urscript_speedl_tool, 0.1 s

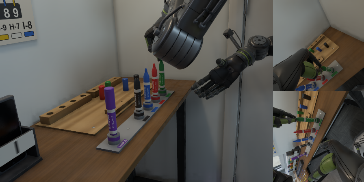R 199 203 744, -67 -8 -74, -49 79 37, 96, tips 15 -12 123, 21 106 124, 4 106 125, -13 107 122, -28 104 102. L 75 162 873, 7 100 -6, 84 -9 -53, 0, tips 16 -38 124, 17 -55 126, 6 -44 67, -10 -42 60, -21 -41 54. Camera 1045, -2 30 95, 100 6 0

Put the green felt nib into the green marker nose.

speedl(in_tool([0.000, 0.000, 0.000, 0.00, 0.00, 0.00]), a=5) # right
rq_move(0) # right
set_thumb([0.000, 0.000, 0.000]) # right
set_index([0.000, 0.000, 0.000]) # right
set_middle([0.000, 0.000, 0.000]) # right
set_ring([0.000, 0.000, 0.000]) # right
set_little([0.000, 0.000, 0.000]) # right
speedl(in_tool([-0.001, -0.003, 0.009, 0.00, 0.00, 0.00]), a=5) # left
rq_move(255) # left
set_thumb([0.000, 0.000, 0.000]) # left
set_index([0.000, 0.000, 0.000]) # left
set_middle([0.000, 0.000, 0.000]) # left
set_ring([0.000, 0.000, 0.000]) # left
set_little([0.000, 0.000, 0.000]) # left
